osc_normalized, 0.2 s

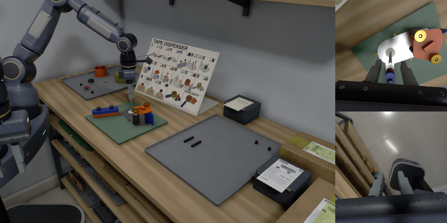R 336 -400 230, 0 0 -100, -94 -34 0, 30. L 504 243 109, 0 0 -100, 15 -99 0, 42. Base. Camera 664 -846 607, 0 88 -47, 100 0 0

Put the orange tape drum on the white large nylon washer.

[0.000, 0.000, 0.000, 0.000, 0.000, 0.000, 0.46, -0.001, 0.003, 0.026, 0.000, 0.000, 0.000, 0.24, 0.000, 0.000, 0.000]
